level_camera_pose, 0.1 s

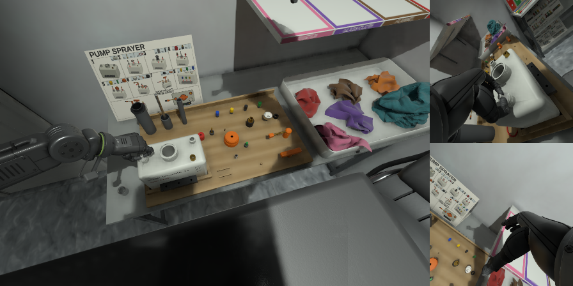R 140 158 454, 0 100 0, -26 0 97, 81, tips 13 -10 103, 18 89 104, 3 89 105, -11 90 102, -24 88 86. L -223 502 225, 3 100 7, -90 5 -43, 1, tips 15 -28 90, 16 -46 91, 6 -38 53, -9 -35 47, -18 -35 43. Base. Head -15 61. Camera 682, 0 88 48, 100 0 0
R535539363500600500474500597081t500500500i500500500m500500500r500500500l500500500 L444625306503600507410505457001t500500500i500500500m500500500r500500500l500500500 B500500500 E500500

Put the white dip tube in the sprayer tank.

L444625306502600507410505457000t500496499i501505497
